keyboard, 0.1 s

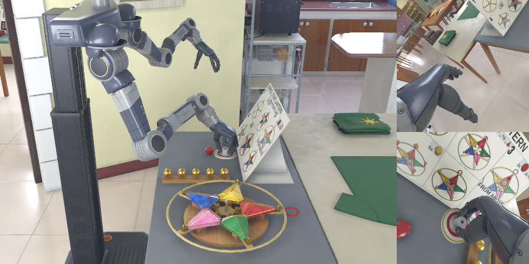R 114 794 1523, 0 100 0, 100 0 1, 18, tips 15 30 124, 24 63 125, 6 62 125, -10 40 60, -21 39 55. L 43 652 2171, -1 100 0, -91 0 42, 96, tips 15 12 123, 21 -106 124, 4 -106 125, -13 -107 122, -28 -104 102. Base. Camera 1650, 0 43 91, 100 -1 0

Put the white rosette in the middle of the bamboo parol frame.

R> r2 x15 thumb 0 -1 1 index 0 2 1
